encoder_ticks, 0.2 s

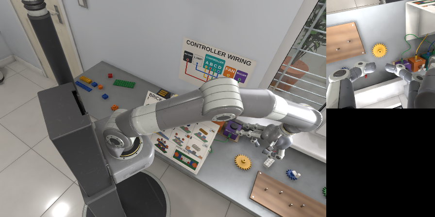R joints 49 47 30 77 -37 80 -144, 610 -290 203, -4 17 -98, -19 97 17, 22, tips 0 -24 158, 30 125 157, 0 22 160, -30 125 156. Torso joints 731. Base. Camera -70 -451 992, 38 56 -73, 85 -52 5
2609,2580,2386,2925,1626,2955,410,22,0,-24,158,30,125,157,0,22,160,-30,125,156,731,0,0,2048

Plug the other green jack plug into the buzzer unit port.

done
